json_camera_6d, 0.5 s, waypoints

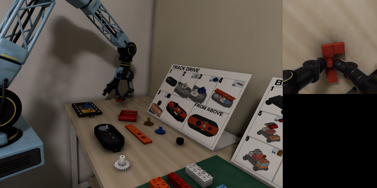R -116 11 1030, -13 96 25, -95 -19 26, 9, tips 0 -17 176, 30 105 171, 0 15 179, -30 106 171. Camera 316, 6 -97 -24
{"arm": {"position": [-0.116, 0.011, 1.030], "rotation": [-0.300, 0.207, -0.931, -0.946, -0.194, 0.262], "gripper": 0.009, "thumb": [0.000, -0.017, 0.176], "index": [0.030, 0.105, 0.171], "middle": [0.000, 0.015, 0.179], "ring": [-0.030, 0.106, 0.171]}}

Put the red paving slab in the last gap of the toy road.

{"arm": {"position": [-0.146, 0.003, 0.977], "rotation": [-0.786, 0.092, -0.611, -0.608, -0.289, 0.739], "gripper": 0.000, "thumb": [0.000, -0.013, 0.175], "index": [0.030, 0.105, 0.171], "middle": [0.000, 0.007, 0.176], "ring": [-0.030, 0.106, 0.171]}}
